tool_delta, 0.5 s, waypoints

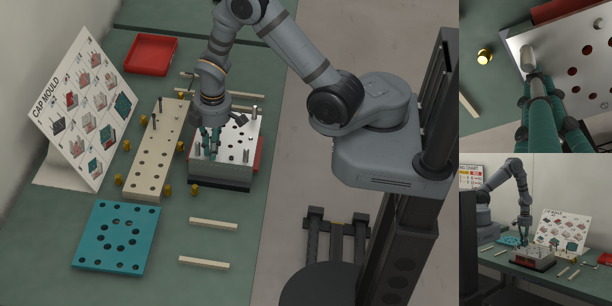R -3 1203 1237, 1 100 1, -26 -1 96, 12. Base. Camera 1304, 3 70 72, 100 -4 0

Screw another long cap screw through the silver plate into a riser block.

R499501500500501621498 B500501500
